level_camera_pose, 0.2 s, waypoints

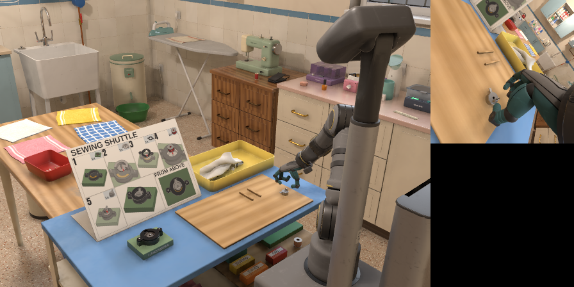R 264 793 1374, 0 100 0, -84 0 54, 23, tips 13 15 91, 13 64 92, 5 36 63. Base. Camera 833, 0 41 91, 100 0 0
R566698593500600500416500554023t500500500i500500500m500500500 B500500500

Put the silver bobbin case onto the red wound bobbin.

R566699594500600500414500551023 B500499500
